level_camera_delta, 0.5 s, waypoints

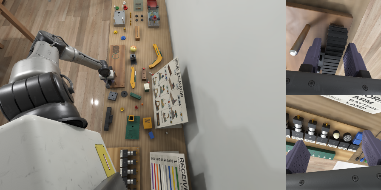R 30 727 -314, -1 100 -2, 50 -1 -86, 94. L -260 887 468, 0 100 0, -100 0 -3, 42. Base. Head 61 69. Camera 937, 0 93 36, 100 0 0

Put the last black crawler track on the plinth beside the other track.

R500500500500500500500 L500465478500500500500 B500500500 E499500
